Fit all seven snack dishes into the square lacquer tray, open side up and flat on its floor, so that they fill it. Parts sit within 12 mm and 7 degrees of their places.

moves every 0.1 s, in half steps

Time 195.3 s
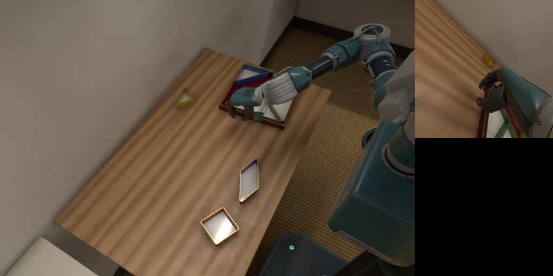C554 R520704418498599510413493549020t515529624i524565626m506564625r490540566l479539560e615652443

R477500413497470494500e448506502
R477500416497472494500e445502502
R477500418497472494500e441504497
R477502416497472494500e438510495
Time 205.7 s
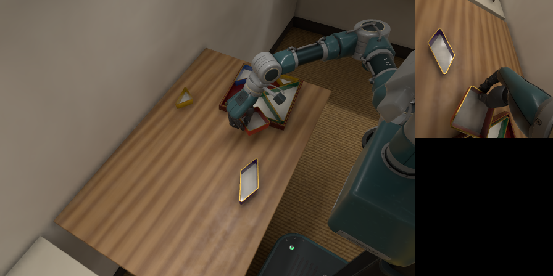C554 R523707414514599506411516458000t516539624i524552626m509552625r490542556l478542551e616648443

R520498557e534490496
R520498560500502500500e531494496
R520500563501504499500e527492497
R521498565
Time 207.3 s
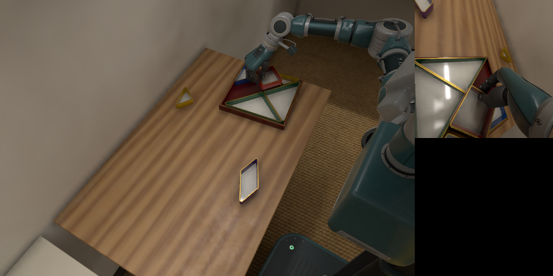C554 R541708468515599505407516465000t516539624i524552626m508552624r490542556l478542551e628646441

R509510522
R505512512
R503510503
R501506499
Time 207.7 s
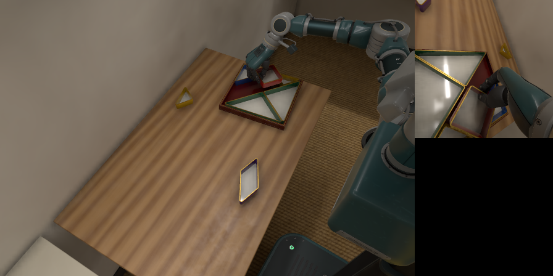C554 R542711472515599504407515466000t516539624i524552626m508552624r490542556l478542551e627647441

R501502499
hold
hold
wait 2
Rt503531484i497487494m497488493
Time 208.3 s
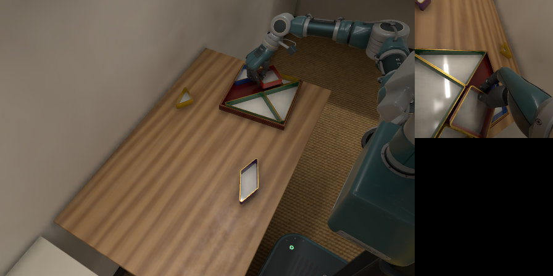C554 R542711472515599504407515466000t516539624i524552626m508552624r490542556l478542551e627648441

hold
hold
Ri496490495m496486492
hold
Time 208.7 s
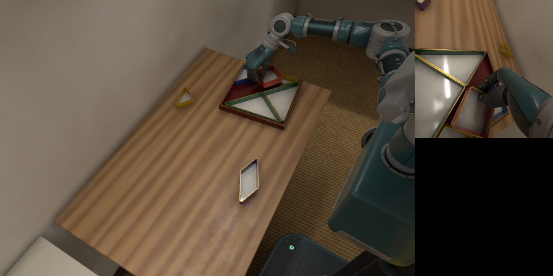C554 R542711472515599504407515466000t516540624i526551626m508552625r490542556l478542551e627648441

hold
Ri496488495m498487493
hold
hold
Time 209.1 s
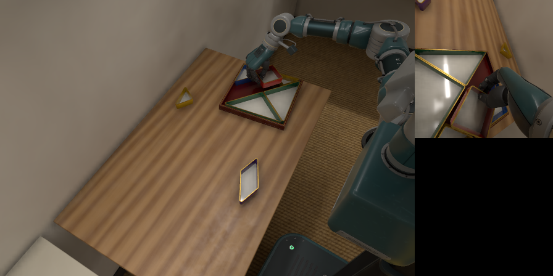C554 R542711472515599504407515466000t516540624i526552626m506553625r490542556l478542551e627648441

R500498497
R500500497501502501500
R499502496503504503500
R500504497504504502500e504494499
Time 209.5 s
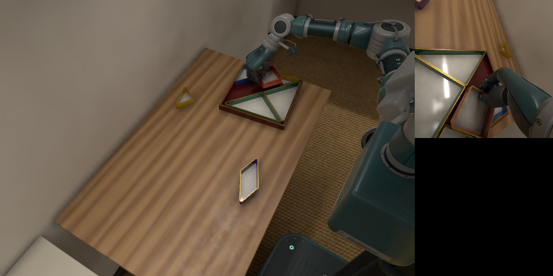C554 R542712472514599505407514467000t516540624i526552626m506553625r490542556l478542551e627648441

R500504497504504502500
R499504499503504503500
R500504497503502503500
R500504497503502503500
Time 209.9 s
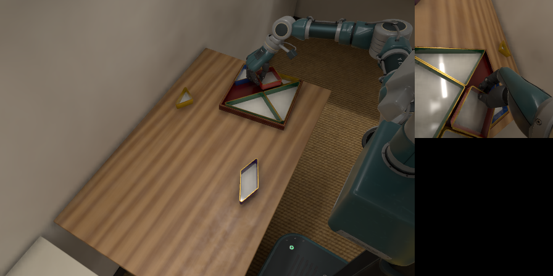C554 R542713472512599507406514470000t516540624i526552626m506553625r490542556l478542551e629647441

R500506497
R502508496
R502506496
R503506497
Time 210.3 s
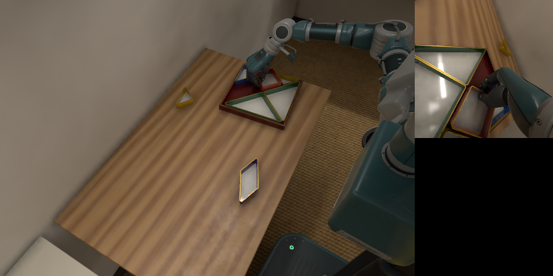C554 R542715472511599507405513471000t516540624i526552626m506553625r490542556l478542551e629647441

R501508499
R501508499
R501508499
R503508497
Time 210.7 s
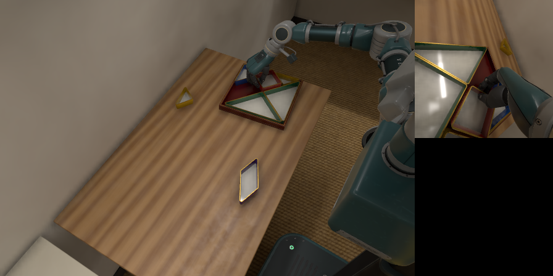C554 R542717472511599507405513471000t516540624i526552626m506553625r490542556l478542551e629648441

R503508497
R501508499
R501508499
R501506499
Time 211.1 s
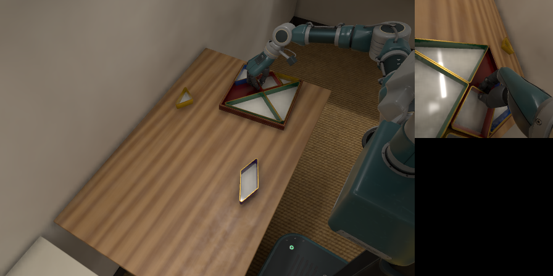C554 R543719472511599507405513471000t516540624i526552626m506553625r490542556l478542551e628648441

R501504499
hold
R502498496
hold
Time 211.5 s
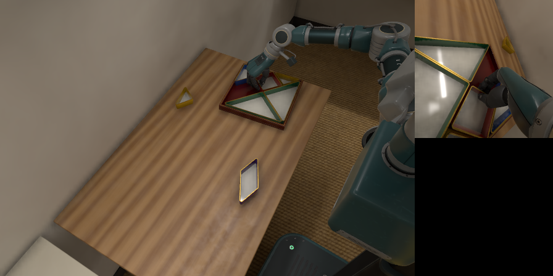C554 R543720473511599507405513471000t516540624i526552626m506553625r490542556l478542551e628649441

hold
Rt504530485i495487495m499488494
hold
Rm498487493
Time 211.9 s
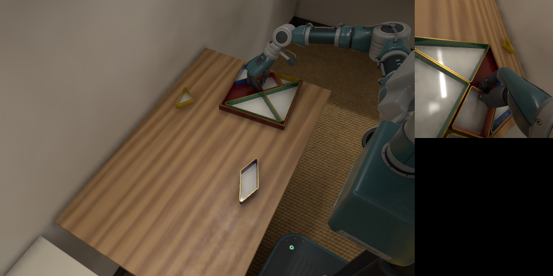C554 R543720472511599507405513471000t516540624i526552626m509553625r490542556l478542551e629649441

R500498497m496485492
hold
hold
Rm498487492
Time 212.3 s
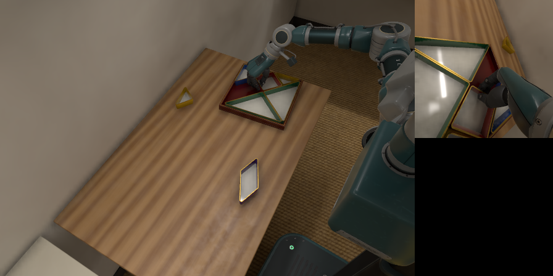C554 R543720472511599507405513471000t516540624i525552626m507552625r490542556l478542551e628649441

hold
Ri495487494m500489494
R501498499m504494497
R503500497
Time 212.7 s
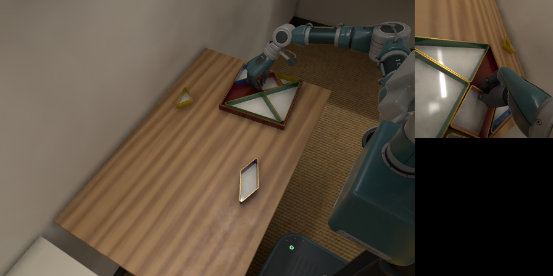C554 R543720473511599507405513471000t517540624i525552626m506553625r490542556l478542551e628649441

R503500497i495485494m499488494
R503498497
R501498499499502499500
Ri497482492m501489495
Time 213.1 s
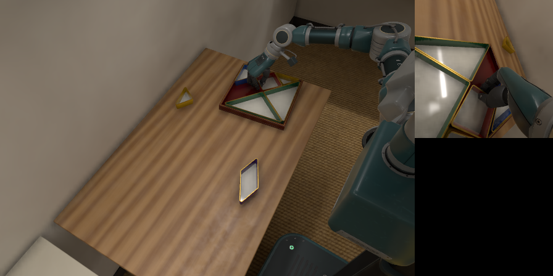C554 R543720473512599507405513471000t515541624i521553626m503553625r490542556l478542551e629649441

hold
hold
Rt501519492i494491496m501494497
Rt500504499i496499500m500499500
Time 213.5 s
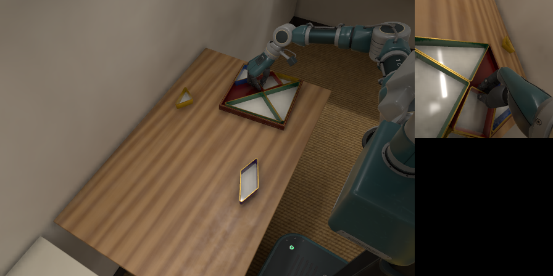C554 R543720473512599506405513471000t517539624i528550625m504553625r490542556l478542551e628649441

Rt500501500i497503501m499501500
Rt500500499i499503501m499502500
Rt500500499i500503500
Rt500499499i501506501m499503500
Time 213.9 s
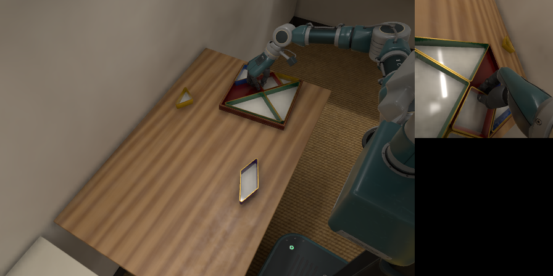C554 R543720473512599506405513471002t516537624i525553627m503555626r490542556l478542551e628649441

Rt500493500i500511499m500507500r500499502l500499501
Rt499491500i499514497m501508500r500499504l501497503
Rt499493500i499512499m502506500r501497505l501498505
Rt499498500i499504499m502503500r500499506l500499503
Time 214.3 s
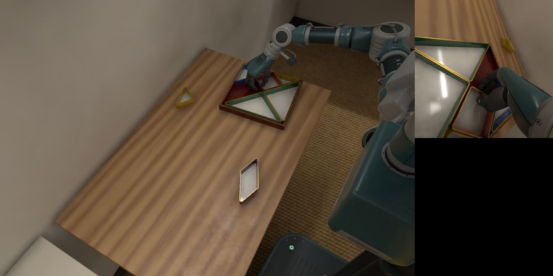C554 R543720473512599506405513471019t515529624i524565625m504562626r490541560l479539554e628649441

Rt500501500i500499501m502501500r500500504l500500502
Rr500501503l500500502
Rt500501500i500498500r500500502
Rr500500502
Rl501500502
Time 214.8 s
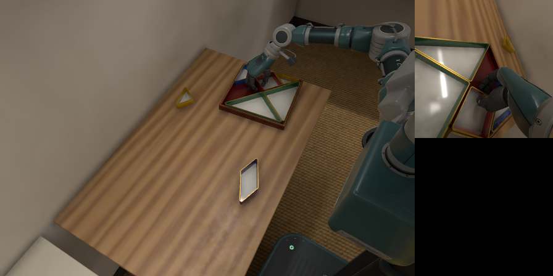C554 R543720473512599506405513471018t515530624i524563625m506563626r490540565l478539558e628649441

Rr500500501
R501492499
R501484499l500500501
R500472497
R499466496
